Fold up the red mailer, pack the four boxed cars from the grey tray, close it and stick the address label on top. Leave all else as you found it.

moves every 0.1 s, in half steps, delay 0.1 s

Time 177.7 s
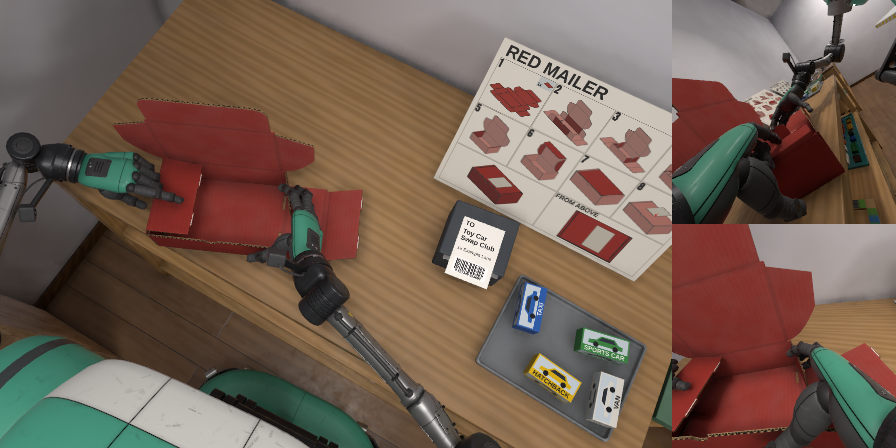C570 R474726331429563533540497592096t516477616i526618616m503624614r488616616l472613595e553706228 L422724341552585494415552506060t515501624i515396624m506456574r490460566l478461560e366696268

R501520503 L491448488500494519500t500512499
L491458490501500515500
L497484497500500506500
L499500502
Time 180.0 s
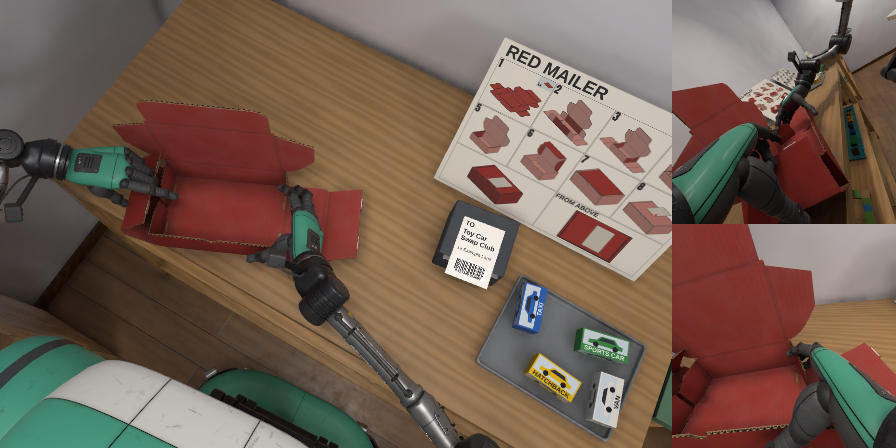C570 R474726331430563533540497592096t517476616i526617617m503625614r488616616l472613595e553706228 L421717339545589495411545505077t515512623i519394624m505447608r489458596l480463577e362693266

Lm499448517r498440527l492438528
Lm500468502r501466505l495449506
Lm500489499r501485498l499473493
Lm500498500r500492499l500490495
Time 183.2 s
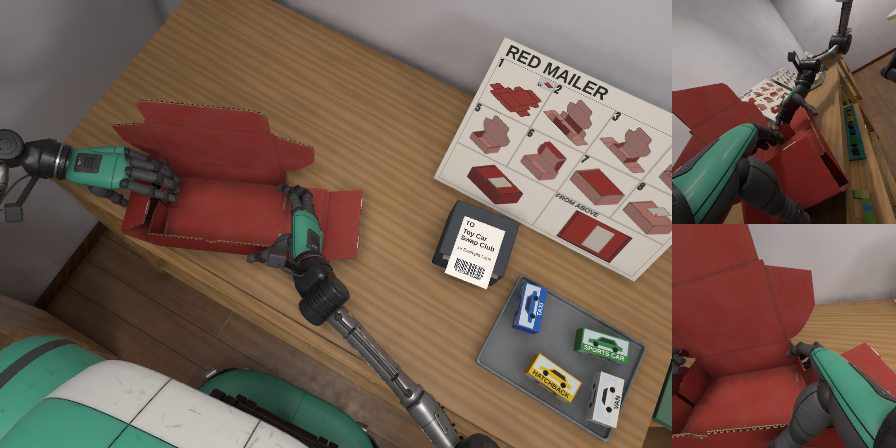C570 R474727331429563533540497592096t517477616i527617616m503625613r488616616l472613595e553706228 L421717339545589495411545505096t515512623i521394624m504394625r487393622l473399604e362693266

hold
Rt499500500
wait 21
R499500502500500500500
hold
R499502502
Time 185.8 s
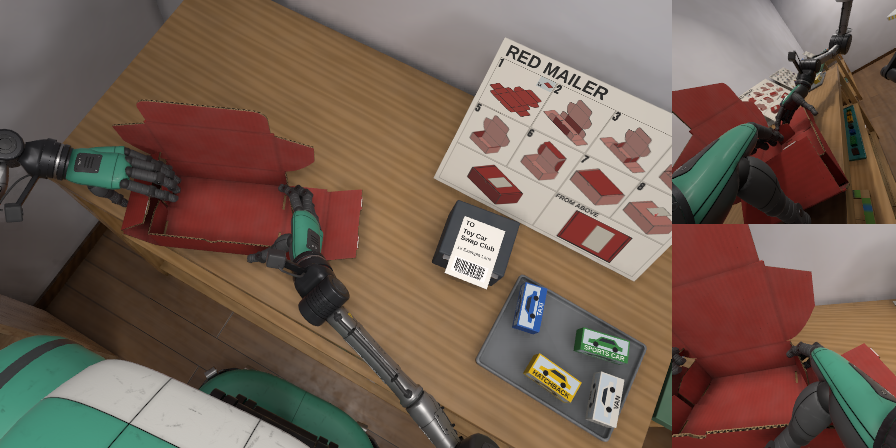C570 R474726331430563534540495591096t516476616i525616616m502625614r488616616l472613595e553707228 L421717340545589495411545505096t515512623i521394624m504394625r487393622l473399604e362693266

hold
hold
R500500500500500500500
L500500500
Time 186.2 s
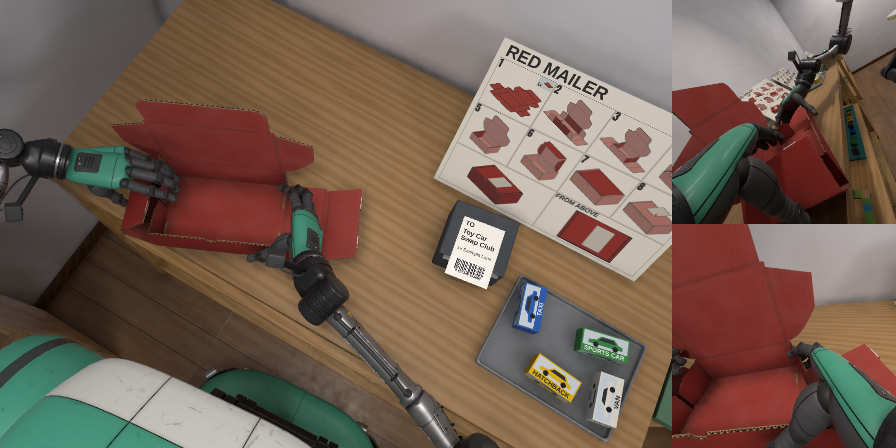C570 R474726331430563534540495591096t516476616i524616617m501625614r487616616l472613595e553707228 L421717340545589495411545505096t515512623i521394624m504394625r487393622l473399604e362693266

hold
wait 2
Rt498500500i497502499r500501500l500500501 L473494505501500485500t500490501i500508501m500505500r500505500l500505503
Rt498498499i497504498m503497501r500503498l500502499 L450492510502502471500t500485501i500514501m500511500r500511500l500510505
Rt498495497i497506497m503498501r500506496l499505496 L443506511502502465500t500485501i500514501m500512500r500512500l500511505
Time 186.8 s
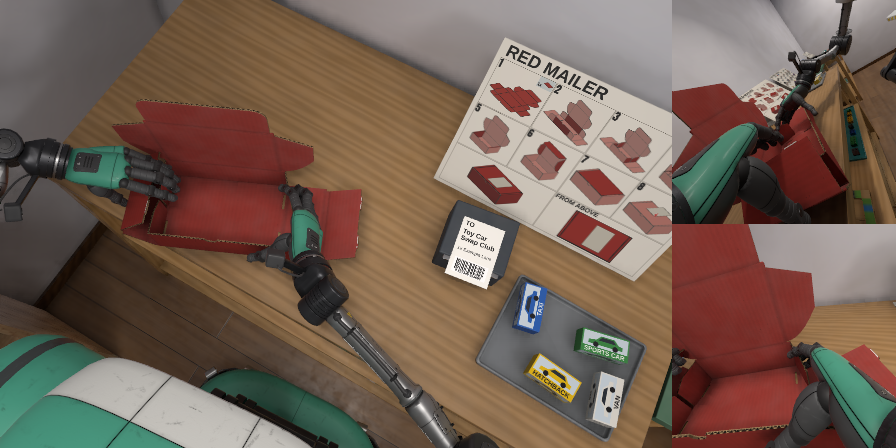C570 R474726331430563534540495591096t515476616i524616617m501625614r487617615l472614595e553707228 L418716340550586495414551505093t515507624i521400625m504396625r488396622l473402606e363694266

Rt499495497m503499501r500506495l499506495 L455524507499500466500t500487500i500511500m500512500r500512500l500511503
Rt500496497i497506496m503498501 L473532505497500471500t500486500i500499500m500512500r500512500l500511501
Rt501497498i496506497m504496502 L487528502497500478500t500487500m500512500r500512500l500510500
Ri495505496m504495502 L502520501t500495500m500512500r500503500
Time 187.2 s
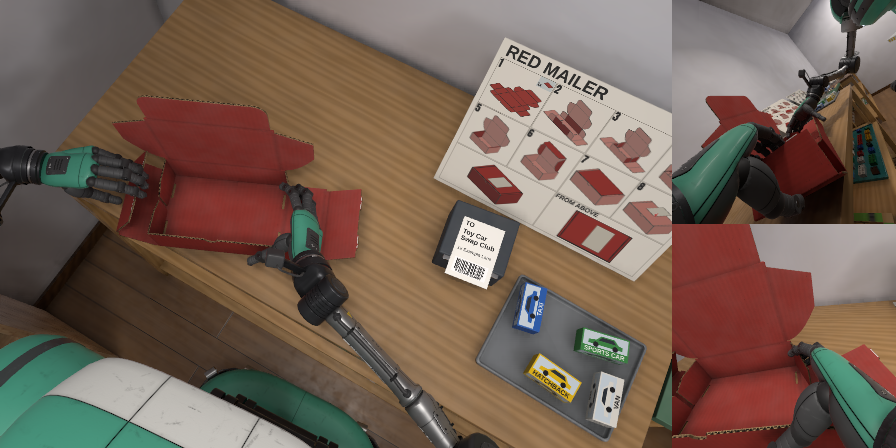C570 R474726331430563534540496591096t515470612i524620615m501627612r487623610l471618591e553707228 L410720342568573495427569505064t515490624i521409626m504413625r488412622l473417610e367698268

Ri494505497m505493503 L515516499t500494500i500503500m500501500l500496499
Ri494504497 L526508499t500492500i500505500m500497500r500501500
Ri495503498m504494502r500499501l501500500 L532502499
Rt500505503i497498501m504494503r500501500l500501499 L539494497499500508500t500494500m500500499r500501500l499499500
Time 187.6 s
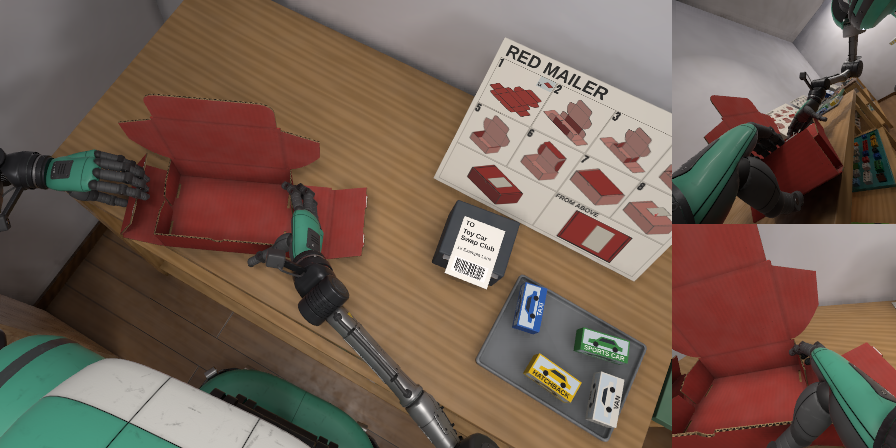C570 R474726331431563534541495591096t515469612i523623613m500629611r487624610l471618591e553707228 L413722342570571495429570505060t516489624i521411626m504415625r487412622l473415609e369700268

Rt500507504i498496501m504493503 L544488497501500520500e486490491
Rt500508504i498496502r500498502l500499501 L546486495503500529500m500501500
Rt500503502i497498501r500495504l501496503 L546488495502500535500t499495500
L549496494502500537500
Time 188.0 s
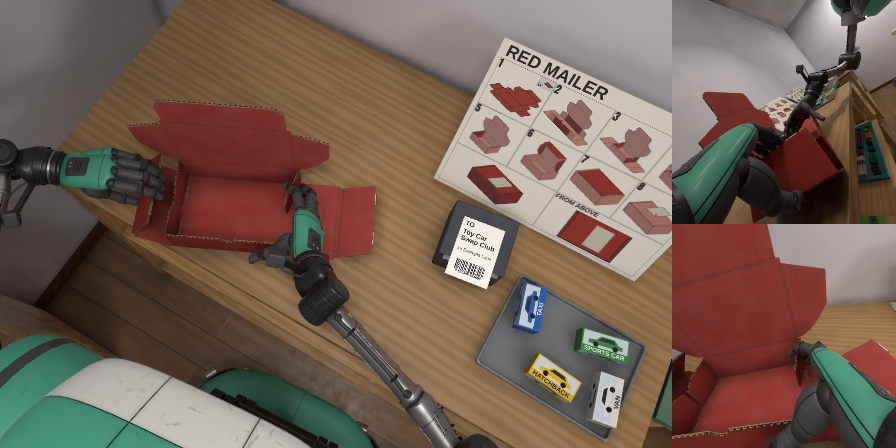C570 R475726332431563535541495591096t515476616i524620614m499630610r487623612l471618591e553707228 L420719341559581496419559506061t515489624i521411625m504415625r487412622l472415609e365696267

Rl500498502 L549502494502500537500
L534506495501500522500
Rt500502501i497498501r500505496l499504496 L518508496l501500500
Rt500503501i497498501m505493504 Lt501489500r500502500
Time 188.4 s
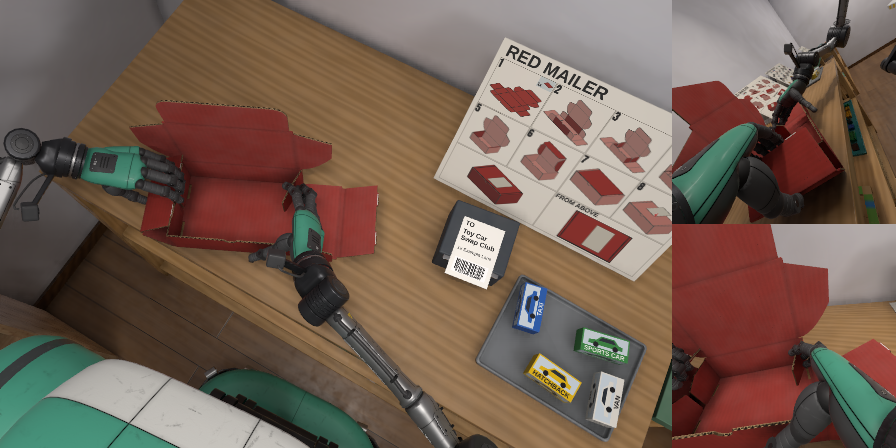C570 R475726332431563535541495591096t515476616i524620615m499629610r487619614l472616594e553707228 L426719340541591497409541507065t515492624i521411625m504414625r487411622l472414609e363693268

Rt500502501i497498501r500498501l500498501 L503502499500500500500t501488500i500502501
Rt500500499r500494504 Lt501487499i500503500m500502499l500501500
Rt500498499l500498502 Lt501486499i500505500m500503499
R496508499497498501500t500497498i497499500m505493504 L501500498499496496500t500493500i500502500m500502500r500501500
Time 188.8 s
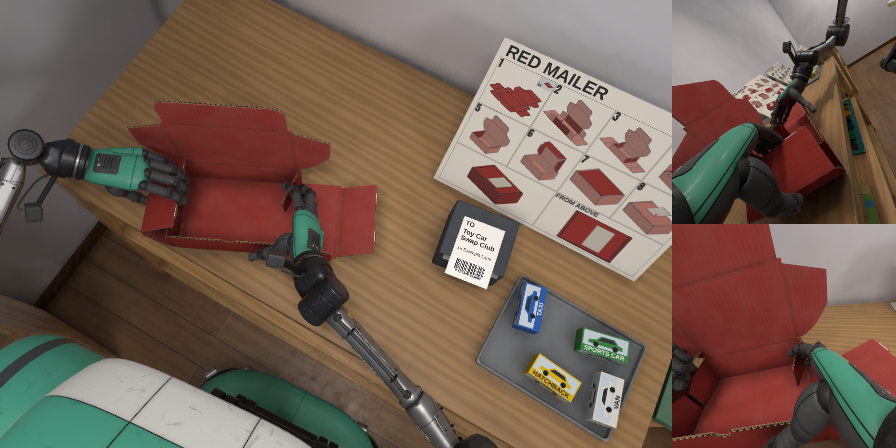C570 R475726332431563535541495591096t515478617i524620615m499629611r487618615l472612596e553707228 L427719340540591497409540507064t515491624i521410626m504414625r487410622l473414609e363693268

R501520498492498504500r500499501 L496496499498492487500t500501500i500499500m500500501r500501500l500500501
R503526497t500498499i496500500 L491490497497492478500t500501500i500498500m500499500r500499500l500499500
R505528498492496504500t500498499 L485484499497496471500t501501500i500498500m500498500r500498500
R505528498 L476484502499500468500t501501500i500497500m500497500r500498500
